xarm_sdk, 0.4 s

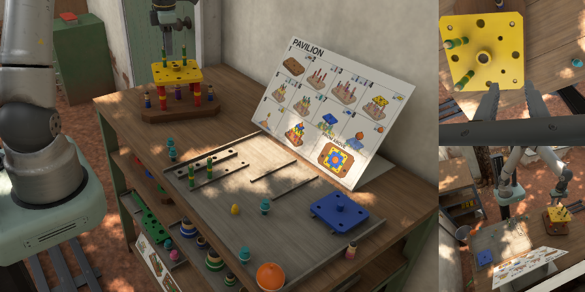R 488 260 1100, 0 1 -100, -32 -95 0, 34. Base. Camera -2 -743 1533, 46 67 -59, 83 -56 0
arm.set_servo_cartesian([488.4, 259.6, 1100.0, -179.8, 0.2, -18.9])
arm.set_gripper_position(265)
base.move(0.0, 0.0, 0.0)

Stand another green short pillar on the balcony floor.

arm.set_servo_cartesian([468.5, 180.1, 1088.7, -180.1, 0.3, -17.1])
arm.set_gripper_position(242)
base.move(-0.1, -0.2, 0.0)
